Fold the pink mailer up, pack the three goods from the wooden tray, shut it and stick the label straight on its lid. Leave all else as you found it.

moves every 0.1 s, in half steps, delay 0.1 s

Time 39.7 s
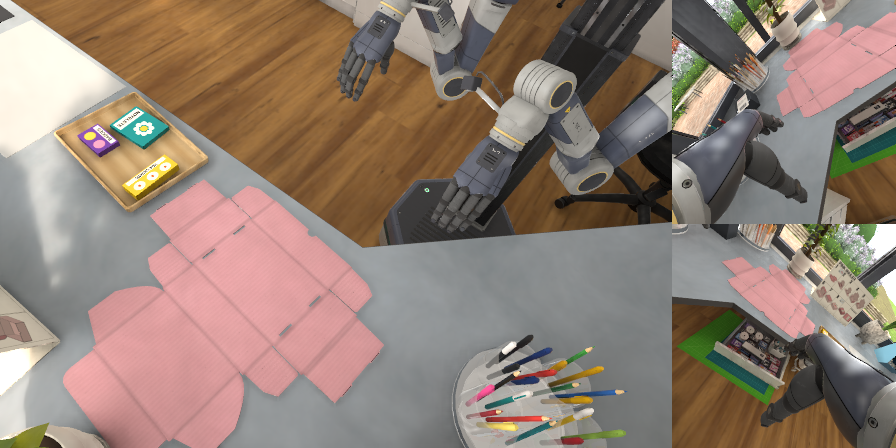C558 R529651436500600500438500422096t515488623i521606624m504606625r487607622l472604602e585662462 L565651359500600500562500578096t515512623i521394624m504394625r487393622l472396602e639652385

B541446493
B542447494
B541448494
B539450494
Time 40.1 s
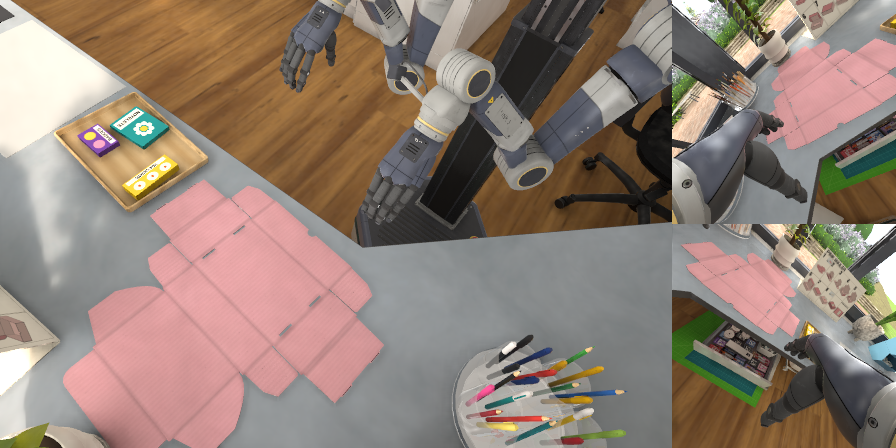C558 R495651440500600500436500423096t515488623i521606624m504606625r487607622l472604602e555662464 L530651362500600500564500577096t515512623i521394624m504394625r487393622l472396602e608652386

B536453494
B533457494
B530462495
B526467496
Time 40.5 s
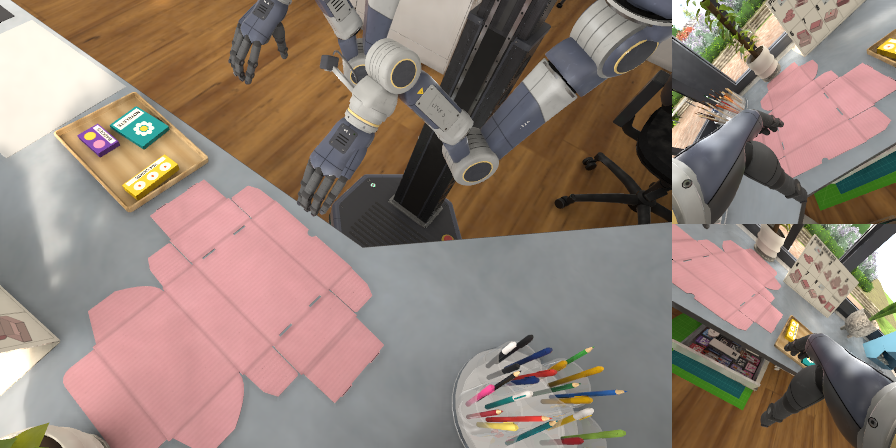C558 R474651442501600500435500424096t515488623i521606624m504606625r487607622l472604602e531662466 L507651364500600500565500576096t515512623i521394624m504394625r487393622l472396602e582652387

B521473496
B516479497
B511486498
B506493499
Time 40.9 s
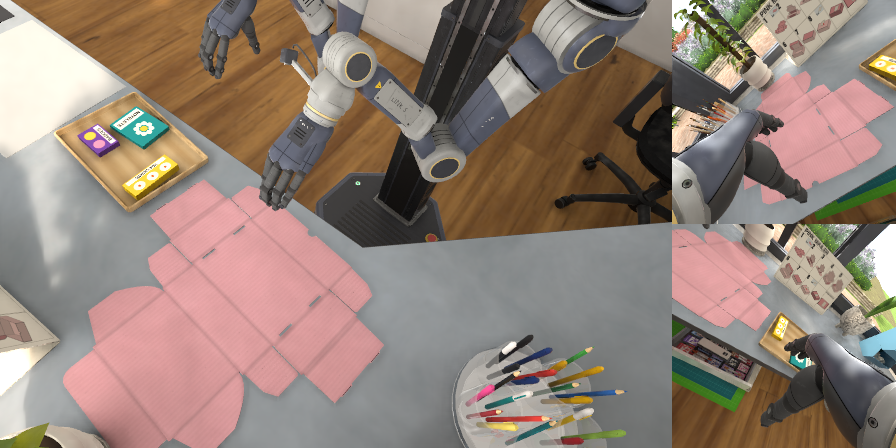C558 R461651444501600500434500425096t515488623i521606624m504606625r487607622l472604602e519662467 L493651365501600500566500575096t515512623i521394624m504394625r487393622l472396602e570652388

hold
hold
hold
hold
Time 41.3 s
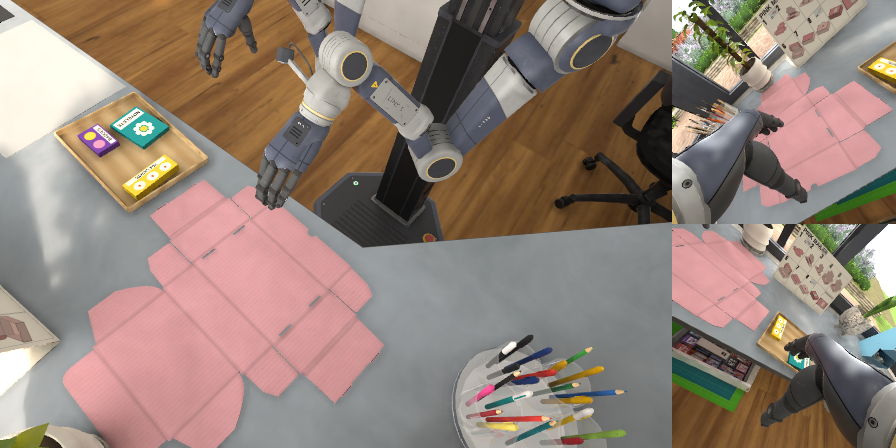C558 R461651444500600500434500425096t515488623i521606624m504606625r487607622l472604602e518662467 L494651365500600500566500575096t515512623i521394624m504394625r487393622l472396602e569652388

hold
E509503
R504498500 E532512
E561522
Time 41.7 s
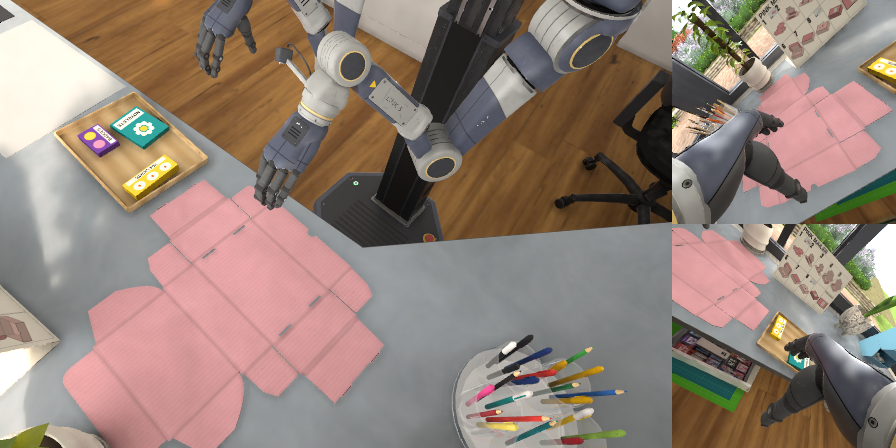C558 R461651444500600500434500425096t515488623i521606624m504606625r487607622l472604602e518662467 L493651365500600500566500575096t515512623i521394624m504394625r487393622l472396602e569652388

E581529
E580528
L503500500 E557520
hold
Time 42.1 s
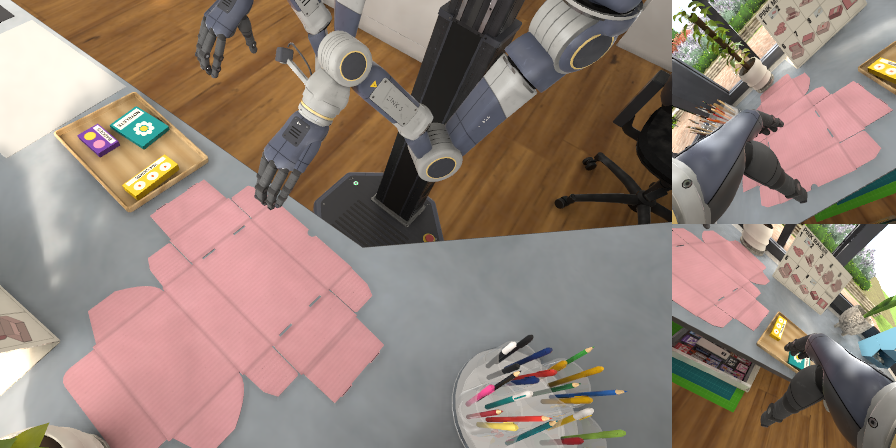C558 R461651444500600500434500425096t515488623i521606624m504606625r487607622l472604602e518662467 L494651365500600500566500575096t515512623i521394624m504394625r487393622l472396602e569652388

hold
hold
hold
hold
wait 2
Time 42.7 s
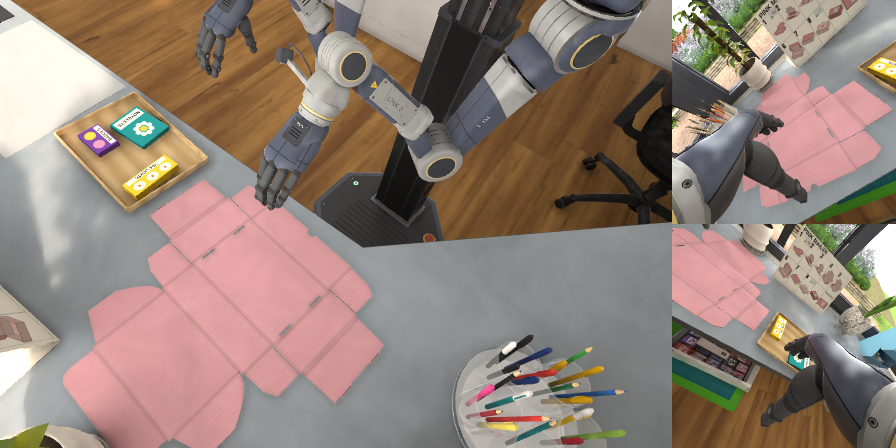C558 R461651444500600500434500425096t515488623i521606624m504606625r487607622l472604602e518662467 L494651365500600500566500575096t515512623i521394624m504394625r487393622l472396602e569652388

R503506500e499508498 L503506500e500508500
R503522500e499522498 L503522500e500522500
R503536500e501536502 L503536500e500536500
R503544500e504542502 L503544500e502542499
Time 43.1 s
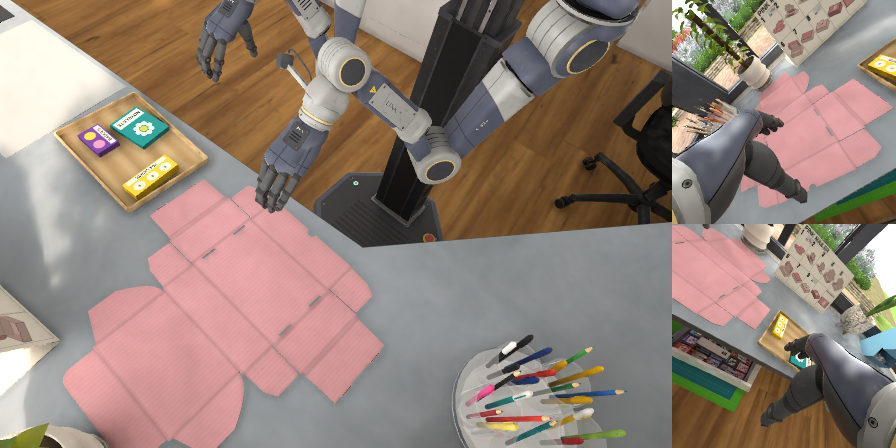C558 R461656444500600500434500425096t515488623i521606624m504606625r487607622l472604602e519667467 L494656365500600500566500575096t515512623i521394624m504394625r487393622l472396602e569656388

R501542502e501542502 L503542500e500542500
R501532502e490540498 L503534500e496538498
R503518500 L501518502
hold
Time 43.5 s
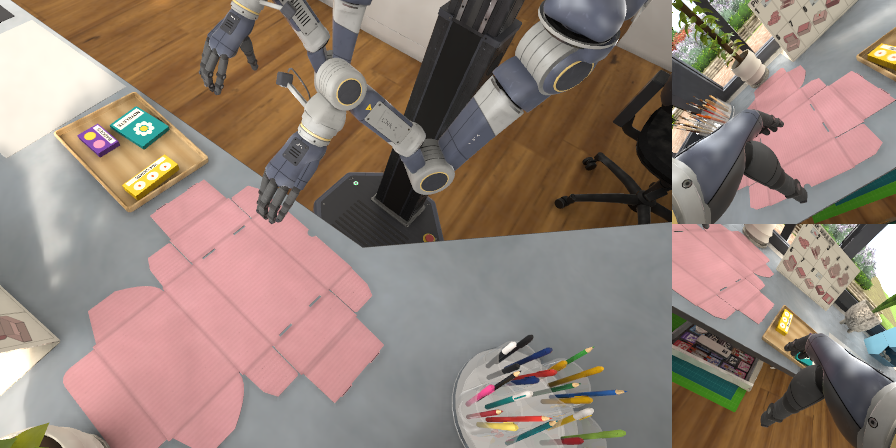C558 R461664444500600500434500425096t515488623i521606624m504606625r487607622l472604602e518675467 L494663365500600500566500575096t515512623i521394624m504394625r487393622l472396602e569664388

R503498500 L503498500
hold
hold
R503500497 L503500497500502500500
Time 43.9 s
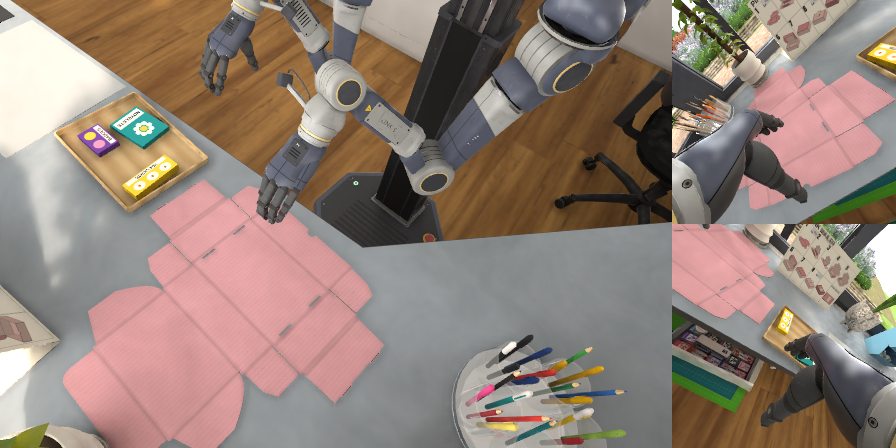C558 R461664444500600500434500425096t515488623i521606624m504606625r487607622l472604602e519674467 L494663365500600500566500575096t515512623i521394624m504394625r487393622l472396602e569664388

R519504486495498504500 L504504486500514500500
R534508472491494505500 L507508475500526500500
R542508466490494506500 L510510469500530500500
R541508464490494506500 L509508468501532502500
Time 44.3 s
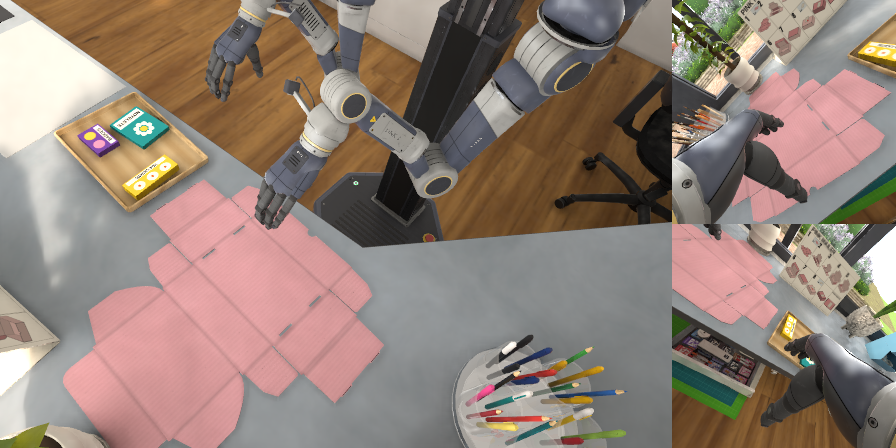C558 R467665439497600495436494423096t515488623i521606624m504606625r487607622l472604602e529675469 L495665361501600500577500563096t515512623i521394624m504394625r487393622l472396602e572665386

R539508466490494506500 L506508468500532503500
R536508468488494508500 L505510469498530501500
R536508465488492508500 L505510469500530500500
R538510464490494506500 L505510469500532500500
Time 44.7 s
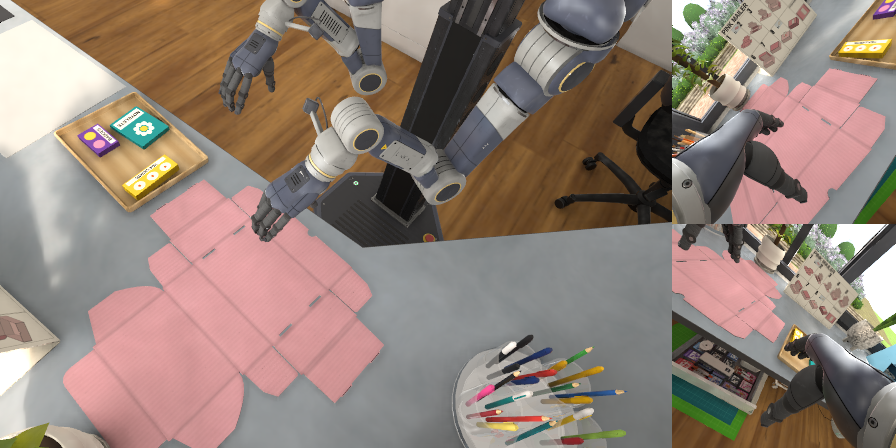C558 R474667430493599486441485421096t515488623i521606624m504606625r487607622l472604602e545672474 L495667353500600500590500543096t515512623i521394624m504394625r487393622l472396602e575666382

R539508463490494506500 L505510469500532500500
R539508466490494506500 L506510468500532500500
R539506468490494506500e558472539 L506510468501530502500
R537506470488494508500e549470547 L506510471501530502500
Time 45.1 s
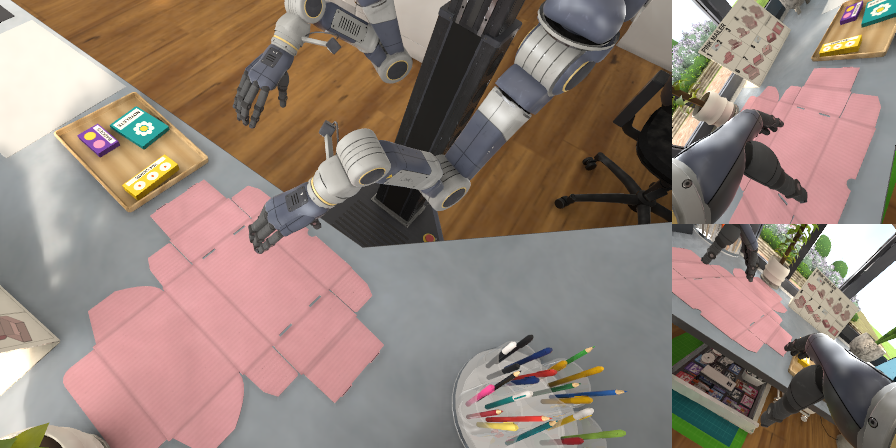C558 R484669421488597477446475419096t515488623i521606624m504606625r487607622l472604602e560667482 L496670345500600500599500516096t515512623i521394624m504394625r487393622l472396602e575665378

R537506470488494508500 L506510471498532501500
R538508467490494506500 L506510471498532501500
R536510468490494506500 L506508471500532500500
R535510470490494506500 L506510471500530500500
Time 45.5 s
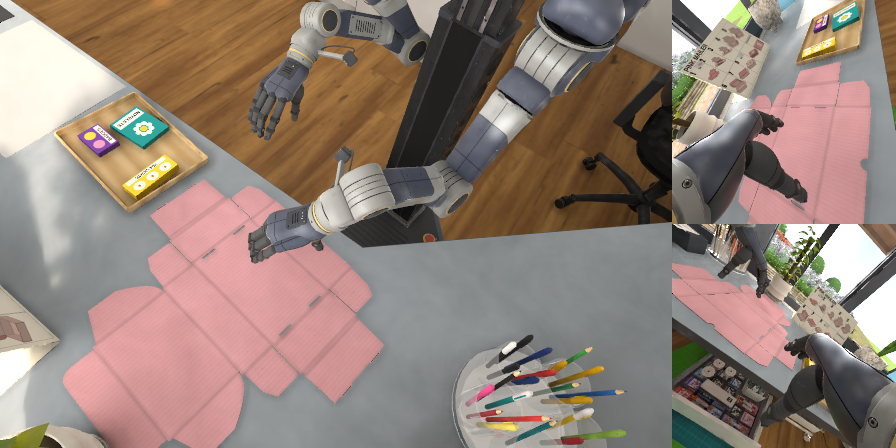C558 R491671414484594469452466419096t515488623i521606624m504606625r487607622l472604602e569659491 L497672338500600500600500491096t515512623i521394624m504394625r487393622l472396602e575663372

R536508468490492506500 L506512471500530500500
R537510470490492506500 L507514472500532500500
R537512470488494508500 L507514472500532500500
R536510468488494508500 L506516473500530500500
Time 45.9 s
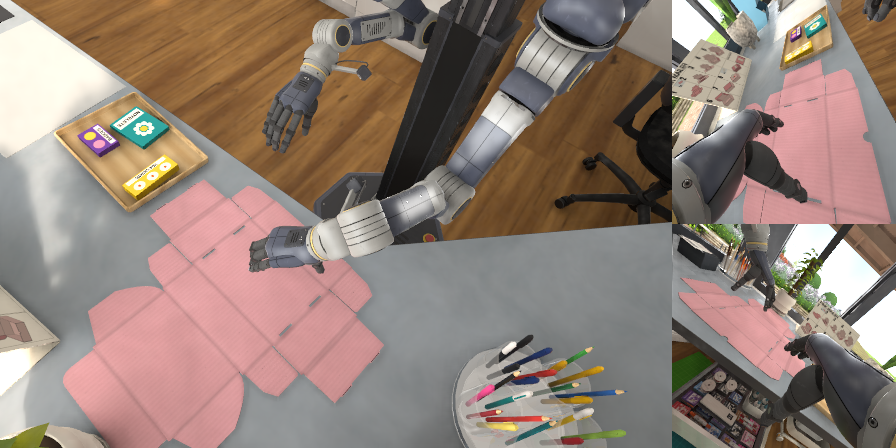C558 R499673406481590461458457420096t515488623i521606624m504606625r487607622l472604602e574652499 L499676332500600500595500467096t515512623i521394624m504394625r487393622l472396602e573659366

R536510468490494506500 L504526475500530500500
R536510468490494506500 L504534475500532500500
R539510468490494506500 L504540475498532501500
R539510468488494505500 L507544475498530501500
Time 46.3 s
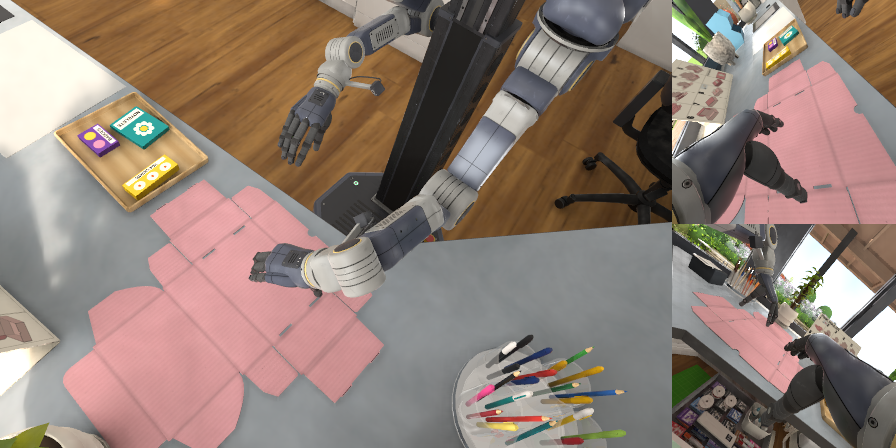C558 R506675399479586454463450422096t515488623i521606624m504606625r487607622l472604602e574648503 L499683327500600500585500448096t515512623i521394624m504394625r487393622l472396602e572654360

R539510468488494505500 L507548478500530500500
R537510470490494506500 L504546480500528500500
R523508480 L504526489498518501500
R506502495498498501500 L503506497
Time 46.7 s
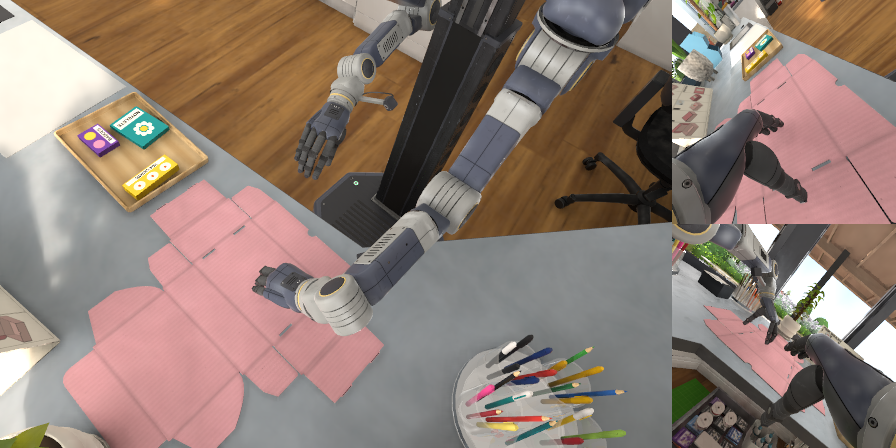C558 R513677392478582448468443424096t515488623i521606624m504606625r487607622l472604602e573648505 L500692322500600500573500432096t515512623i521394624m504394625r487393622l472396602e570648355

L501500502500500500500
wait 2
R501500502
hold
L503496503
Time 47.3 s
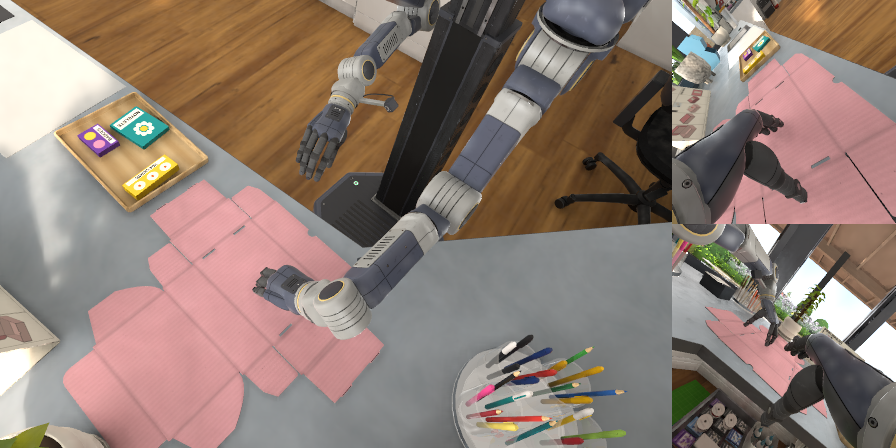C558 R513677392478582448469443424096t515488623i521606624m504606625r487607622l472604602e572649505 L500692322500600500574500432096t515512623i521394624m504394625r487393622l472396602e570648355

hold
hold
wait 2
L500502503
L500504503
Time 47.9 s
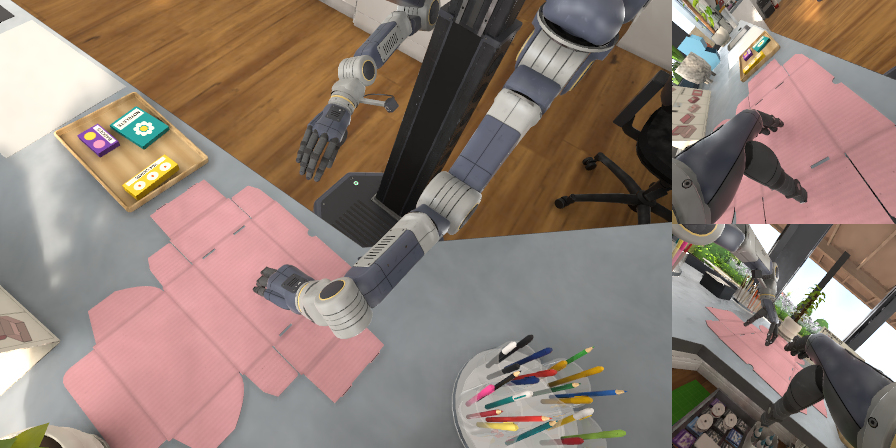C558 R513677392478582448469443424096t515488623i521606624m504606625r487607622l472604602e572649505 L500692322500600500574500432096t515512623i521394624m504394625r487393622l472396602e570649355

L501504502
L501502502
L501502502
L501504502
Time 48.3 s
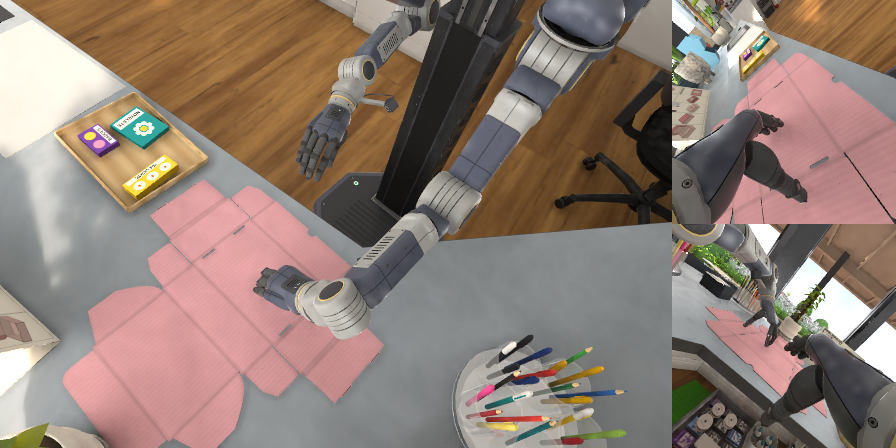C558 R513677392478582448469443424096t515488623i521606624m504606625r487607622l472604602e572649505 L500693322500600500574500432096t515512623i521394624m504394625r487393622l472396602e570649355

L501504502
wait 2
L501500502
hold
L501502502
